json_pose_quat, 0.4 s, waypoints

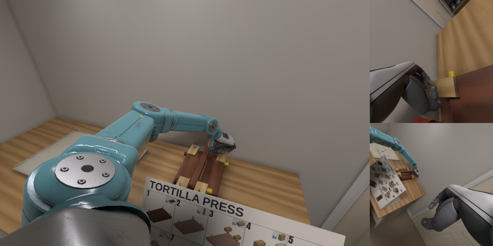R 418 -200 584, 0 0 -100, 50 87 0, 17, tips 15 24 124, 15 69 125, 7 44 74. L 561 541 61, 8 24 -97, -95 31 0, 11, tips 19 -28 107, 17 -65 108, 7 -43 74. Base. Head 60 31. Camera 86 78 612, 43 74 -52, 87 -50 0
{"right": {"position": [0.418, -0.200, 0.584], "rotation": [0.000, 0.257, 0.966, 0.001], "gripper": 0.017, "thumb": [0.015, 0.024, 0.124], "index": [0.015, 0.069, 0.125], "middle": [0.007, 0.044, 0.074]}, "left": {"position": [0.561, 0.541, 0.061], "rotation": [0.104, -0.584, 0.802, 0.076], "gripper": 0.011, "thumb": [0.019, -0.028, 0.107], "index": [0.017, -0.065, 0.108], "middle": [0.007, -0.043, 0.074]}, "base": [0.000, 0.000, 0.000], "head": [1.048, 0.545]}

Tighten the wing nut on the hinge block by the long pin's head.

{"right": {"position": [0.419, -0.200, 0.584], "rotation": [0.002, 0.258, 0.966, -0.002], "index": [0.015, 0.070, 0.125]}, "left": {"position": [0.564, 0.542, 0.062], "rotation": [0.176, -0.437, 0.878, 0.087], "gripper": 0.000, "thumb": [0.014, -0.031, 0.106], "index": [0.018, -0.063, 0.106], "middle": [0.007, -0.044, 0.074]}, "base": [0.000, 0.001, 0.000]}
